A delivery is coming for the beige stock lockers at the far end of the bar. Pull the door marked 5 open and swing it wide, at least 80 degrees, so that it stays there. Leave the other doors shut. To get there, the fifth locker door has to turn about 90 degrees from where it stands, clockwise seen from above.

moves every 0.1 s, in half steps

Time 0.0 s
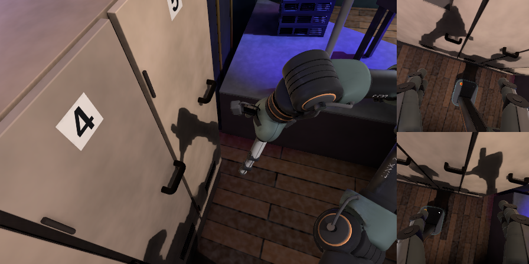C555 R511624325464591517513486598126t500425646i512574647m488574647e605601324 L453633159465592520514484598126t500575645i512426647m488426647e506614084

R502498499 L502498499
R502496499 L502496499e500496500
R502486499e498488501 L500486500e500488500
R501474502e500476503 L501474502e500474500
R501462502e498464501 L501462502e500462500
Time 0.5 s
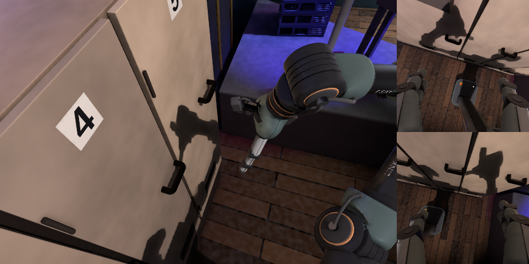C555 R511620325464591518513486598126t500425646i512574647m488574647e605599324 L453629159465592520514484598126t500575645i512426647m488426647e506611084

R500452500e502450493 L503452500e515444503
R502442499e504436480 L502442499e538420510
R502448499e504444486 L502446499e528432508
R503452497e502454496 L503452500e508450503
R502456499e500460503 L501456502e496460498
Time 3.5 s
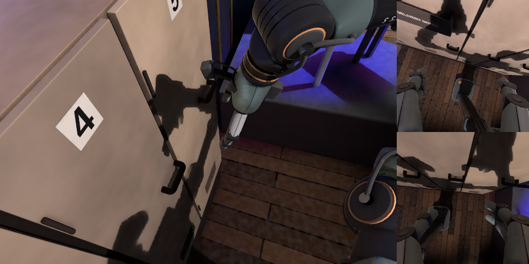C555 R501601322470594515523492597086t500445646i512548647m488548647e597557329 L453590159465592520514484598126t500575645i512426647m488426647e506572084

R460594490489514499500t500507500i500489500m500489500
R464590492489512499500t500508500i500488500m500488500
R469588492489510499500t500509500i500490500m500490500
R472588489490510501500t500509500i500495500m500495500
R474586491490508503500t500509500i500497500m500497500
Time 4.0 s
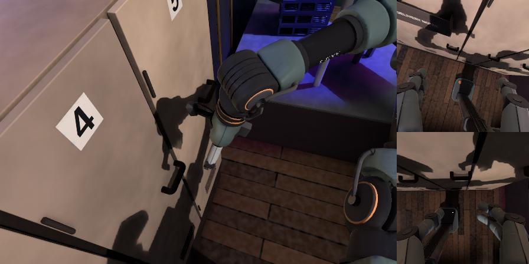C555 R492625320472596508532501595061t500457646i512535647m488535647e584564340 L453590159465592520514484598126t500575645i512426647m488426647e506572084

R475586492490508503500t500510500
R477588491488508505500t500504499i500494499m500494499
R481586493490508506500t500502500i500499500m500499500
R481588490488506508500t500504499i500497499m500497499e485590526
R481586490487508509500t500502500i500502500m500502500e492582518
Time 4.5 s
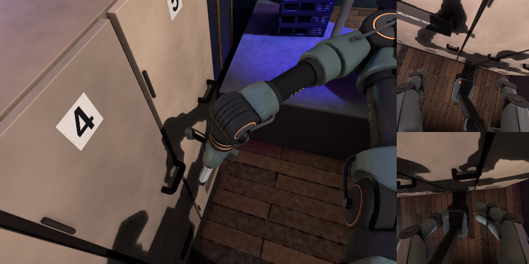C555 R485649318468595500538513592049t500465645i512531646m488531646e578584348 L453590159465592520514484598126t500575645i512426647m488426647e506572084

R484584490488510510500e499590508 Le500498500
R485588489488510513500e507592502
R485588492486512515500e510550499
R488586495485512516500e512540495
R490586498484514519500e524560488
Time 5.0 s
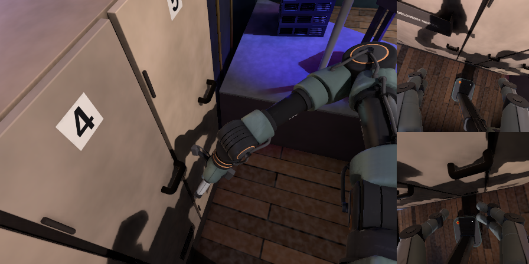C555 R481672316456589491544530585051t500465645i512533646m488533646e579601349 L453590159466592520514484598126t500575645i512426647m488426647e506572084

R494588500484516522500e537588476
R498586504484518524500e545592466
R502586509484520527500e553586457
R507580515485522529500
R513572521486522530500
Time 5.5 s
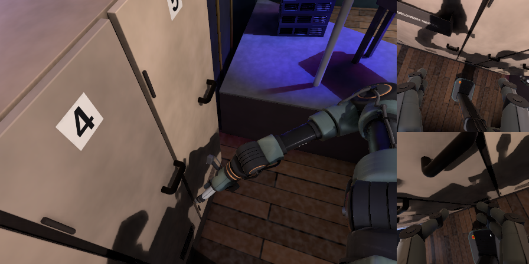C555 R480694319435575489548552570051t500465645i512533646m488533646e591623340 L453590159465592520514484598126t500575645i512426647m488426647e506572084

R515556527488522532500
R518546530488522532500
R519536534488520532500
R521526540488520532500
R524516546489520533500
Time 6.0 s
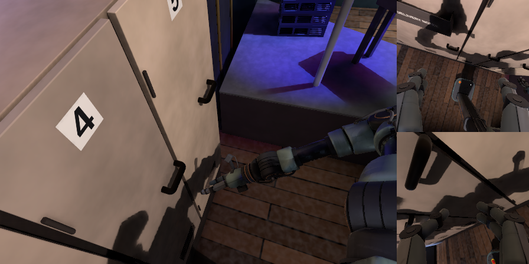C555 R484703328415553496542572555051t500465645i512533646m488533646e601631329 L453590159465592520514484598126t500575645i512426647m488426647e506572084

R525506550491522532500
R526498554491522532500
R527490559491522532500
R531486563489522533500
R530480569489522533500
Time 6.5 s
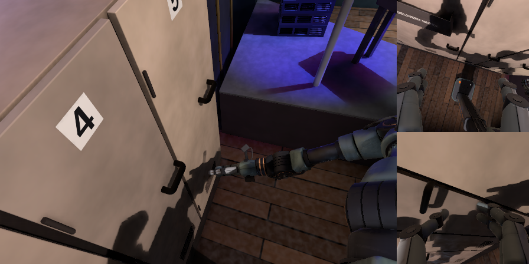C555 R491701343404527510528587541051t500465645i512533646m488533646e605633325 L453590159465592520514484598126t500575645i512426647m488426647e506572084

R531474573489522533500
R531470576491524532500
R531468582488524532500
R531466585488524532500
R529464589486524530500
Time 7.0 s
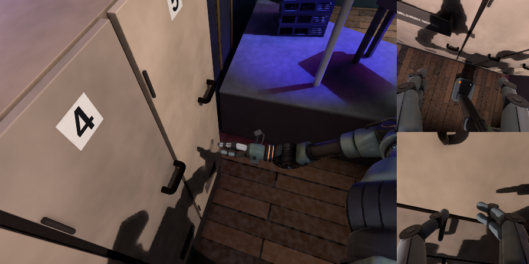C555 R499693364404502527510596527051t500465645i512533646m488533646e605634324 L453590159465592520514484598126t500575645i512426647m488426647e506572084

R526462591486524530500
R521462592485524529500
R519462592482524528500
R515464588484524527500
R510466579485524526500
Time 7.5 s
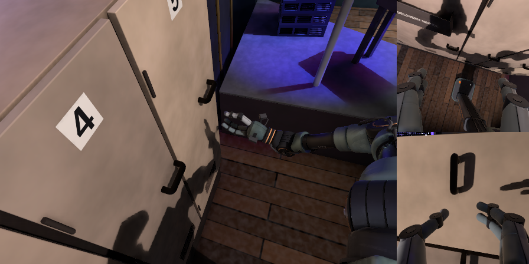C555 R504684387412485545491599514051t500465645i512533646m488533646e600636326 L453590159465592520514484598126t500575645i512426647m488426647e506572084

R508470567487520522500
R506474553489518518500
R504480539493514514500
R504486523497510508500
R502492511
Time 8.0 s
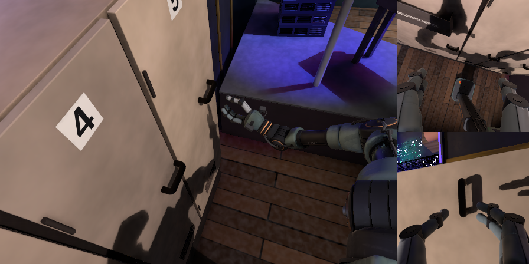C555 R506678400422477559478597508051t500465645i512533646m488533646e597639327 L453590159465592520514484598126t500575645i512426647m488426647e506572084

R501496504498502501500
hold
R502498499
hold
R496496501t500505500i500495500m500495500
R488494508
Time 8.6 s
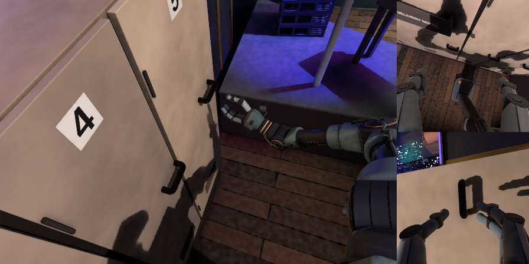C555 R506678401423478559478597508049t500466645i512532646m488532646e597639327 L453590159465592520514484598126t500575645i512426647m488426647e506572084

R476488518t500505500
R459484532t500505500i500495500m500495500
R449480539t500505500i500495500m500495500
R447482540t500505500
R455484534t500505500i500495500m500495500
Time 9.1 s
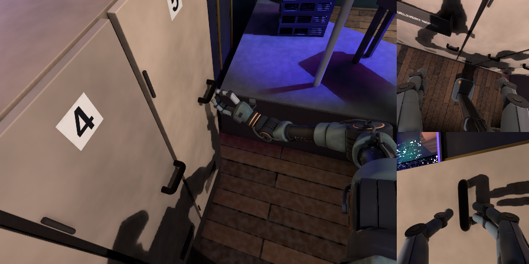C555 R495674409423477559478597508033t500474645i512525646m488525646e589644328 L453590159465592520514484598126t500575645i512426647m488426647e506572084

R465488527t500505500i500496500m500496500
R476490518t500505500i500496500m500496500
R485492510t500505500i500496500m500496500
R494494505t500505500i500496500m500496500
Rt500505500i500496500m500496500
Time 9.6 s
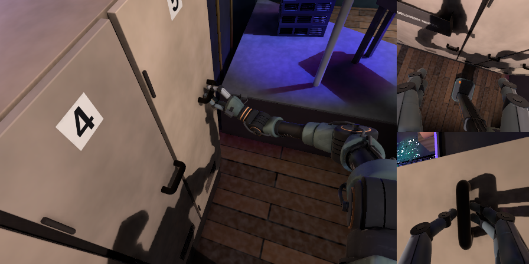C555 R489672414423477559478597508020t500482645i512519646m488519646e582646329 L453590159465592520514484598126t500575645i512426647m488426647e506572084

R500498500t500505500i500496500m500496500
Rt500505500i500496500m500496500
Rt500505500i500496500m500496500
Rt500505500i500495500m500496500
Rt500499500i500499500m500496500
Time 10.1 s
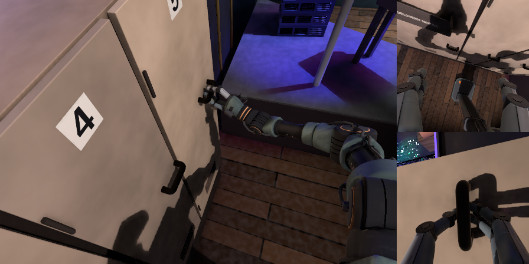C555 R489672414423478559478597508009t500488646i512514647m488513646e582647329 L453590159465592520514484598126t500575645i512426647m488426647e506572084

Rt500499500i500501500m500495500
Rm500495500
Rm500495500
Rm500495500
R503496497t500505498i500496499m500498499
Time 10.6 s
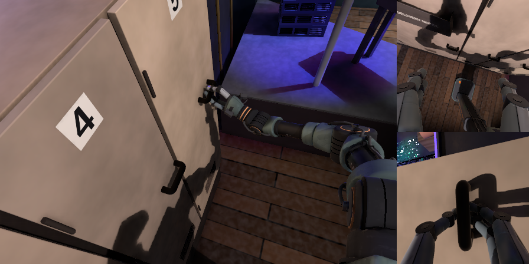C555 R489672414423478559478597508007t500487646i512515647m488507647e582647329 L453590159465592520514484598126t500575645i512426647m488426647e506572084

R505494496t500512494i500490496m500493496
Rt500514494i500489496m500492496
R503498497501500502500t500512494i500489495m500491495
Rt500512494i500488495m500490495
R507500496t500514493i500486494m500489494
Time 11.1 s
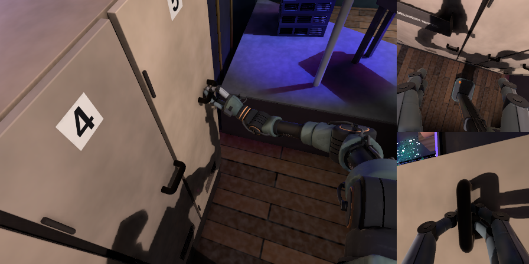C555 R488672414423477559477597509000t500493643i512511645m488503644e582646329 L453590160466592520514484598126t500575645i512426647m488426647e506572084

R512500495t500515492i500485494m500489495
R515502493i500486494m500489495
R521502490502502499500t500515493i500485494m500488495
R528502486502504499500t500515492i500485493
R537502481502506499500m500488494
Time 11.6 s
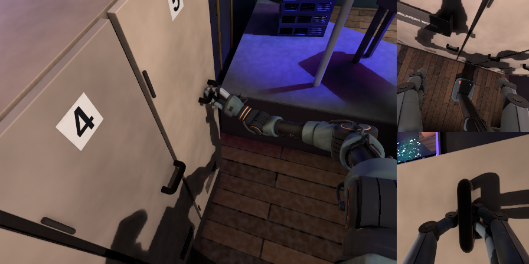C555 R489671413423477559478597509000t500495643i512510646m488503645e584645329 L452590160466592520514484598126t500575645i512426647m488426647e506572084

R543502476502506499500
R547500472502508499500t500515492i500486494
R545500472502508499500t500515492i500492497m500489495
R543502471503510497500 L497500503
R544502468504510499500t500515492
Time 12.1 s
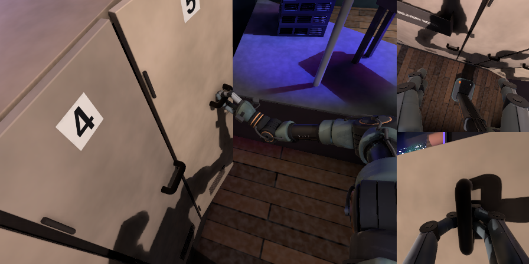C555 R501671407427477564480597512000t500497642i512503643m488501644e594638330 L454590159465592520514484598126t500575645i512426647m488426647e506572084

R547500462504512499500i500492496m500488494
R550500457503512497500t500516491
R553500449503512497500i500491496
R555500445504514499500
R556500433504516499500
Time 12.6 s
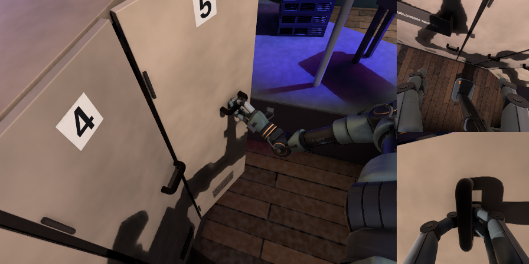C555 R512671395434477571484597517000t500497643i512503643m488501644e601627331 L453590159465592520514484598126t500575645i512426647m488426647e507571084

R557500425503516497500
R554500416505518496500
R551500409505518496500 L502498499
R545500406505518496500
R539498408502516496500
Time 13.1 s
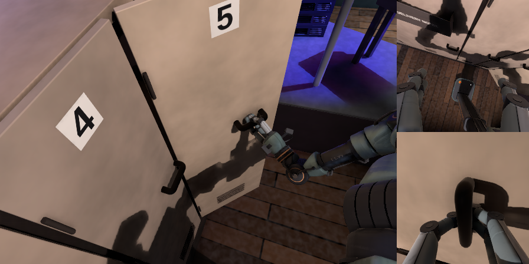C555 R525671374444477580491597522000t500497643i512502643m488501644e610625324 L453590159466592520514484598126t500575645i512426647m488426647e506571084

R529498420502514496500
R521498429503512497500m500487494
R515500434503510497500
R512500440503508497500
R508500445500506497500m500486493
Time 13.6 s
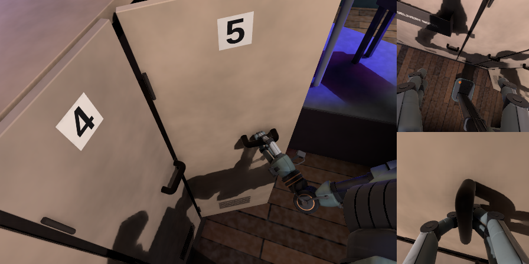C555 R530671356453478585497597524000t500498643i512502643m488502645e619635304 L453590159465592520514484598126t500575645i512426647m488426647e507571084

R505498448500506497500
R502498448500506497500
R501498449500506497500m500485492
R501498452500504497500
R499498453500504497500
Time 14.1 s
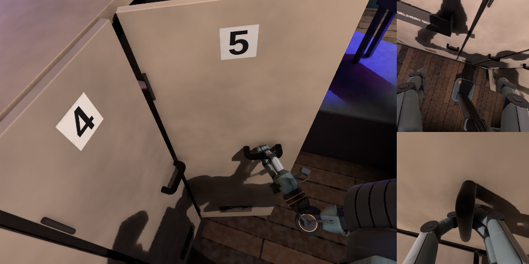C555 R530671343458479588501597524000t500498643i512501642m488503646e622642281 L453590159465592520514484598126t500575645i512426647m488426647e507571084

R496498456500502497500
R496498456500502497500i500494498m500484491
R493498456500502497500
R492498457500504497500
R493498458i500495499
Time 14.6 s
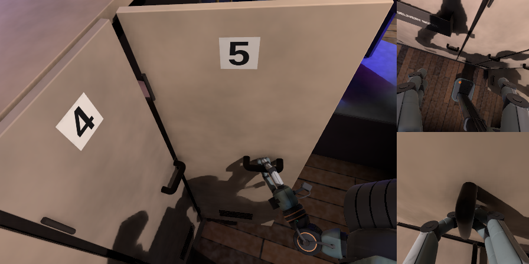C555 R528671332462480590505597524000t500498643i512501641m488503646e618647258 L453590159465592520514484598126t500575645i512426647m488426647e506571084

R491498462499500498500i500494498
R493498467499500498500m500483490
R492498472499500498500m500482490
R495498478500500500500t500515492i500494499
R497498484m500481489
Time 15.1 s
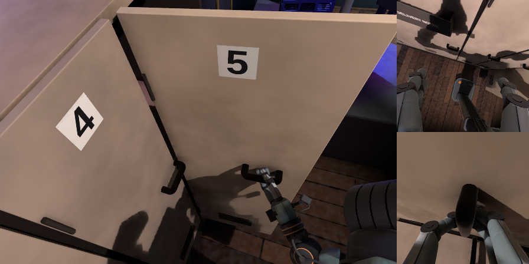C555 R526671324465481592507597523000t500498642i512500641m488505647e611647242 L453590159465592520514484598126t500575645i512426647m488426647e506571084

R498498489500498500500
R499500493m500482490
Rm500481489
Ri500495499
R502498499
hold
Rt500512493i500496499m500484491
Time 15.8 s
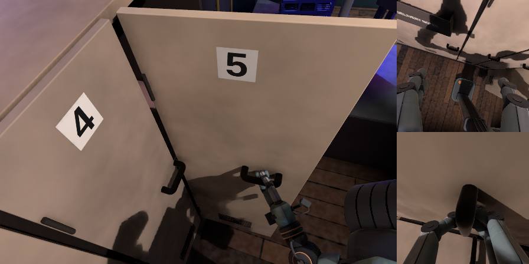C555 R526671323466481592508597523000t500498643i512500641m488505647e610647238 L453590159465592520514484598126t500575645i512426647m488426647e506571084

R500500497499494498500t500504498i500498500m500494497
R499500496t500499500i500501500m500501500
R496500495499492498500t500498500i500502500m500502500
R495502497499490498500t500497500i500503500m500502499
R493502495500490497500t500497500i500504501m500502499
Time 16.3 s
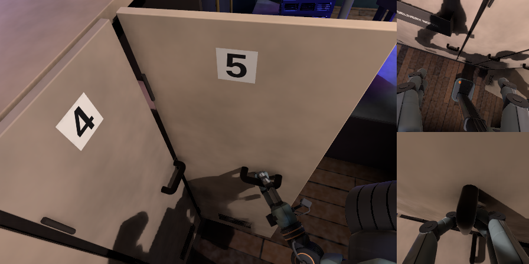C555 R525671321461482590508597523000t500495643i512502641m488510648e611645239 L453590159465592520514484598126t500575645i512426647m488426647e506571084

R492502497500492497500t500487501i500515503m500512498
R490502495500490497500t500483502i500520505m500521498
R492502494500490497500t500476502i500531505m500530496
R493502495500490497500t500479502i500532503m500521499
R493500495502490499500i500528500m500508500
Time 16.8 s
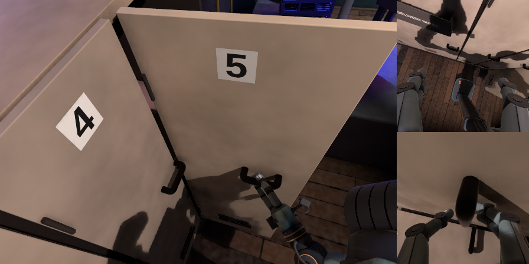C555 R523672319454482587508597524046t500471645i512531646m488537645e613644240 L453590159465592520514484598126t500575645i512426647m488426647e506571084

R489502491500486497500t500493500i500521499
R483504486500482494500i500501500m500497501
R477502480501476492500i500491501
R471502475502468490500t500499500i500488501
R467502471504464489500
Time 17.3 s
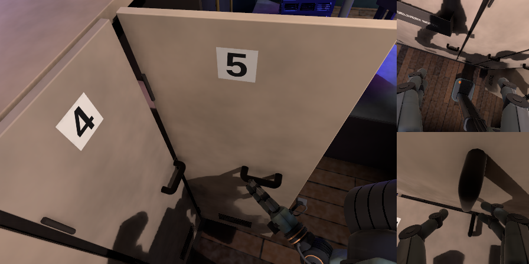C555 R517672314437484576509596527057t500464646i512539647m488536646e617641243 L453590159465592520514484598126t500575645i512426647m488426647e506571084

R465502469504464489500
R467500468504464489500
R466498466505464488500
R466496466505464488500
R464494465505464488500
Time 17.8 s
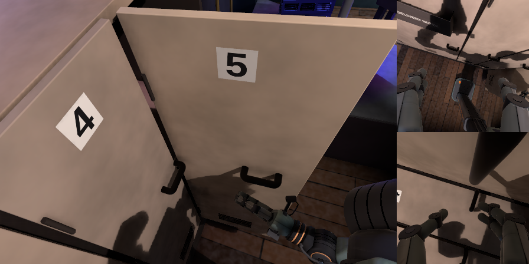C555 R507673305415490552509594534055t500464646i512536647m488536646e622639253 L453590159465592520514484598126t500575645i512426647m488426647e506571084

R464494465505464488500
R467494465505466488500
R473494468505470488500
R479494473504476489500
R486496481503482492500
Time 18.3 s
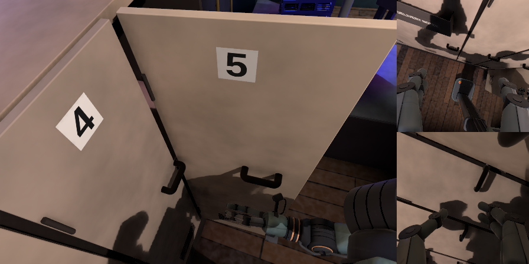C555 R499671296404498527509591540055t500464646i512536647m488536646e625637266 L453590159465592520514484598126t500575645i512426647m488426647e506571084

R491498489502490496500
R496498495
R499498498500498500500
hold
hold
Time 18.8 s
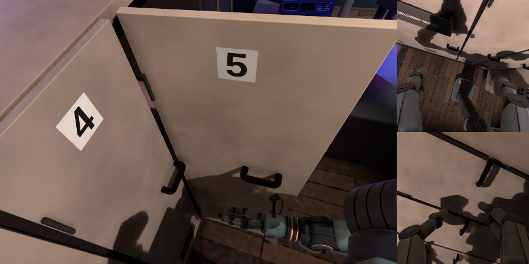C555 R498671294402500522509591541055t500464646i512536647m488536646e626637268 L453590159465592520514484598126t500575645i512426647m488426647e506571084

hold
hold
R500500503
R497502505
hold
hold
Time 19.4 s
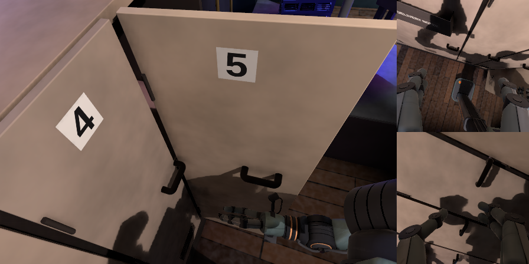C555 R498671294402499522509591542055t500464646i512536647m488536646e625638269 L453590159465592520514484598126t500575645i512426647m488426647e506571084

hold
hold
hold
hold
hold
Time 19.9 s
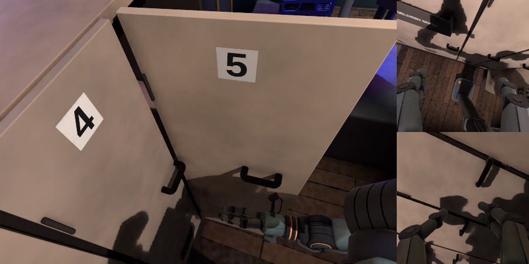C555 R498671294402499522509591542055t500464646i512536647m488536646e625638269 L453590159465592520514484598126t500575645i512426647m488426647e506571084

hold
hold
hold
hold
hold
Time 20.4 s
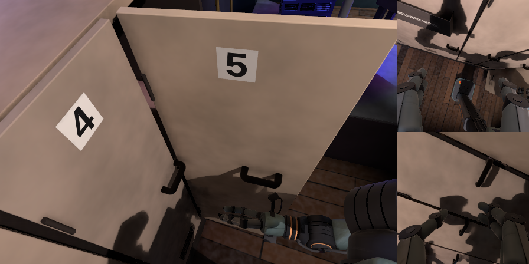C555 R498671294402499522509591542055t500464646i512536647m488536646e625638269 L453590159465592520514484598126t500575645i512426647m488426647e506571084

done
